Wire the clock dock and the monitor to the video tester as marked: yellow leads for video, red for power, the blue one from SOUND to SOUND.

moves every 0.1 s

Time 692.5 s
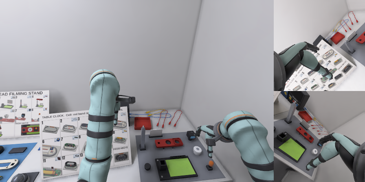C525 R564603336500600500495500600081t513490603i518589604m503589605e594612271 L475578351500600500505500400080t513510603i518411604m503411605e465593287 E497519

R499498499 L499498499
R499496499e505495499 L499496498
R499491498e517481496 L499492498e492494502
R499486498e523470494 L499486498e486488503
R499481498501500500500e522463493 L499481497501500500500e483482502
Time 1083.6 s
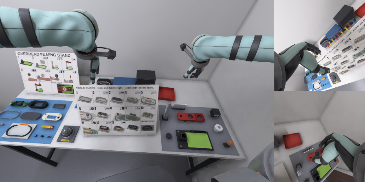C547 R561600362467594501587530539012t515522590i515556592m506536562e606534300 L455576337485597479512481403059t513497604i518425605m503425605e404517282 E486546

L486485485499506500500
L494492493
L498498497
hold
hold
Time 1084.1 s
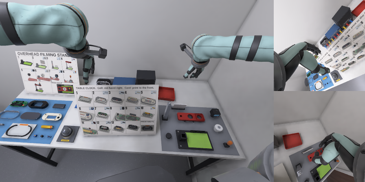C547 R561600362467594501587530539012t515522590i515556592m506536562e606534300 L452573334485597479509480402059t513497604i518425605m503425605e399516279 E486546

hold
hold
hold
hold
hold
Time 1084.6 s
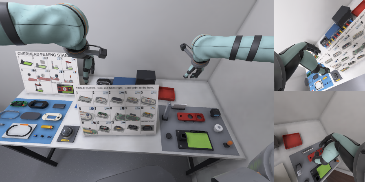C547 R561600362467594501587530539012t515522590i515556592m506536562e606534300 L452573334485597479509480402059t513497604i518425605m503425605e399516279 E486546

hold
hold
hold
hold
hold
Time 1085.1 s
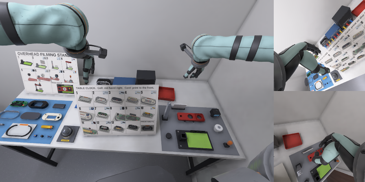C547 R561600362467594501587530539012t515522590i515556592m506536562e606534300 L452573334485597479509480402059t513497604i518425605m503425605e399516279 E486546

done
